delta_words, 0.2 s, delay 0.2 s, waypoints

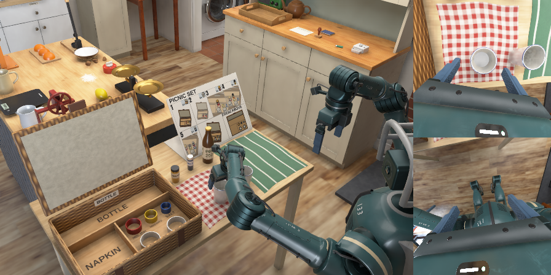R 373 669 892, 0 100 0, 72 0 70, 110. L 75 991 1047, -14 94 33, 91 -1 42, 94. Base. Camera 1102, 1 60 80, 100 -1 0

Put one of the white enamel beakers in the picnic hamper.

R away 1 L left 8 down 58 away 23 tipaway 0
